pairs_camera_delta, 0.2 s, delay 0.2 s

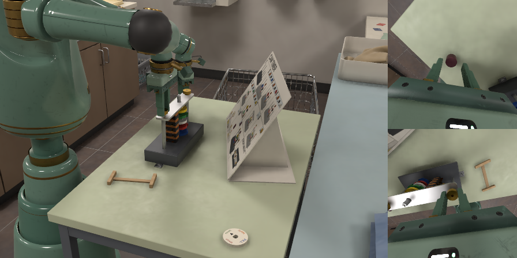R -89 -56 1228, -1 89 45, -35 42 -84, 25. L -41 -122 1637, 0 90 44, 36 41 -84, 46. Base. Camera 662, 0 -90 -44

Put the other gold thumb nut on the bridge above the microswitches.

R: position x=+0 y=+1 z=+1 rotation rx=-0.3 ry=+0.1 rz=-0.3 grip=-14 | L: position x=+0 y=+0 z=+0 | base forward=+0 left=+0 turn_left=+0.0
